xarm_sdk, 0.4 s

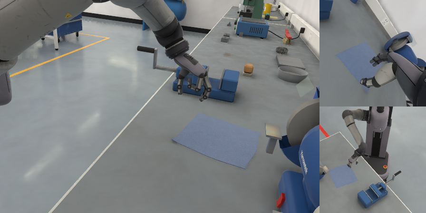R 566 -156 905, -1 1 -100, 65 -76 -1, 50, tips 13 8 105, 20 71 105, 5 70 105, -9 34 56. Camera 161 -702 1197, 44 78 -45, 89 -45 8
arm.set_servo_cartesian([565.6, -155.8, 905.2, -179.2, 0.2, 40.6])
arm.set_gripper_position(524)
arm.move_thumb(12.7, 8.2, 104.6)
arm.move_index(19.8, 70.6, 105.4)
arm.move_middle(5.1, 70.4, 105.3)
arm.move_ring(-8.5, 33.7, 55.7)

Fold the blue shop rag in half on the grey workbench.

arm.set_servo_cartesian([601.1, -213.4, 852.6, -179.5, -0.1, 34.9])
arm.set_gripper_position(528)
arm.move_thumb(12.8, 7.9, 104.6)
arm.move_index(19.7, 70.8, 105.4)
arm.move_middle(5.1, 70.0, 104.8)
arm.move_ring(-8.5, 33.5, 55.3)
